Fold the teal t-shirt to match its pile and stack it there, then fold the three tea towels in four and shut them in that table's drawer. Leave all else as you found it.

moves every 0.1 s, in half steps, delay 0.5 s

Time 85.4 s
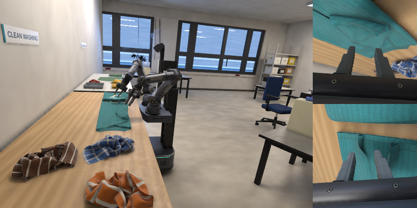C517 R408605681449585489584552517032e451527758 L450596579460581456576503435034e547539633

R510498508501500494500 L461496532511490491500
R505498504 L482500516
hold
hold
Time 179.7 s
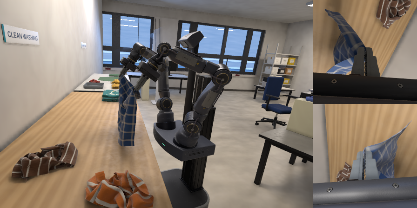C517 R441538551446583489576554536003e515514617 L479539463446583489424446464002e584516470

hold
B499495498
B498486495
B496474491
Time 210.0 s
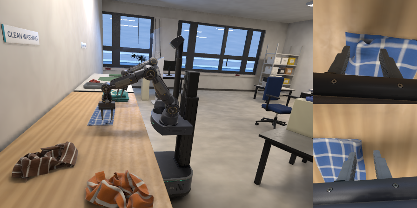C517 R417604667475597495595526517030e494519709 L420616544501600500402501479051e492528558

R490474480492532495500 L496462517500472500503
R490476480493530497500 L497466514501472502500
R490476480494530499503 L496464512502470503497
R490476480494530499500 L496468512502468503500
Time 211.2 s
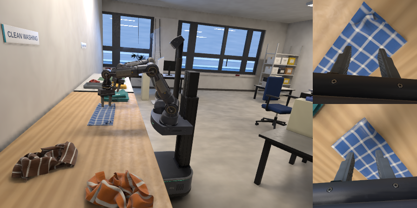C517 R410588655478597496585518451037e486519702 L417593554496600501433498426046e496523567

R485482481494530499500e476510485 L495474510502468503500
R486484478494530499500 L496474509503466505500
R486484478493530497504 L495476510502468506497
R485484476493530497500 L495476508502468506500
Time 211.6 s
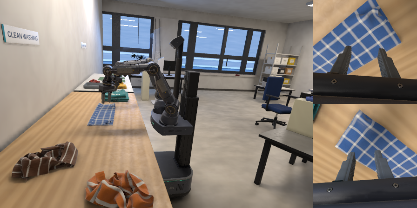C517 R408584652479598497575514436034e484520699 L415588556492600501450497414046e497522568

R483484477493530497497 L494478509502468503500
R484488479493530497500 L495482508502468503500
R485488476494528499500 L495484508502468503497
R486488478496528498508 L497484507502468506500
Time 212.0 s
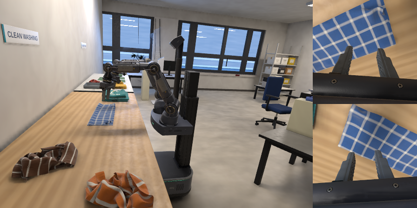C517 R404581647480598497560510420034e479522696 L414583558489599501471498404042e498521570

R484490479496528498500 L495486508502468506500
R486494483494524499500 L498490504502474503500
R492496488496516500500 L498492504501484502500
R497496495 L501496502501492502500
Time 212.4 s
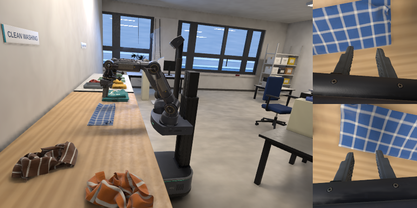C517 R401578642482598497541505409038e475523690 L413578560486599499495498400039e499521573

hold
R501498502500500500500
hold
hold
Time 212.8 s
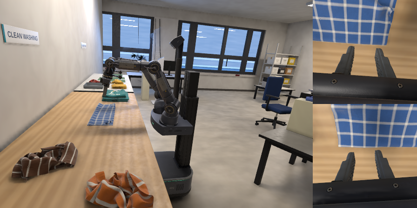C517 R397576638483598497523501403036e471525685 L411576561483599497517500401036e499520575

hold
B500501500
B500506500
B500514500
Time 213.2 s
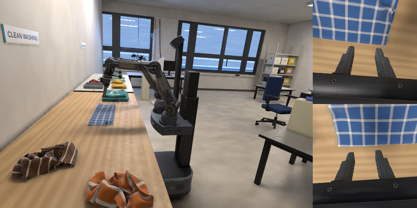C517 R397576637483598497520500402036e471526684 L411575561483598497520501402036e499520575

R502498496 B501522500
L502500496500500500500 B501528500
B501534500
L503498501 B501542499
B501548499
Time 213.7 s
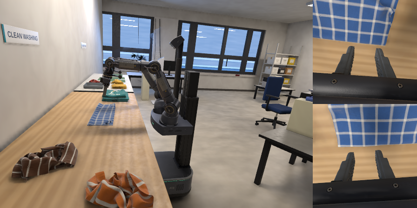C517 R397576637483598497520500402036e471526684 L411575561483598497520500402036e499520574

B501555500
B502559500
B502563500
B502567500
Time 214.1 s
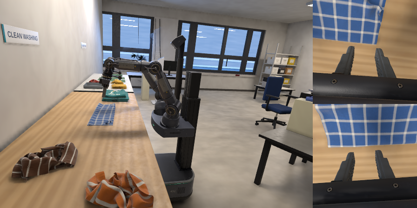C517 R398576626483598497520500402036e473526673 L413576550483598497520500402036e501520564

B502570500
B502574499
B502574500
B502576500
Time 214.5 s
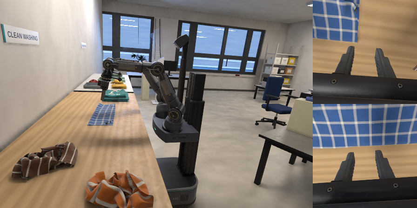C517 R403576601483598497519500402036e477526645 L417575525483598497520500402036e506520535

B502575500
B502577499
B502573500
B502572500
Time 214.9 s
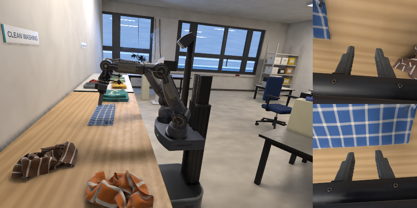C517 R408576572483598497519500402036e482526615 L422575496483598497520500402036e511520506

L501498502 B502570500
B502567499
B501562500
B501558500
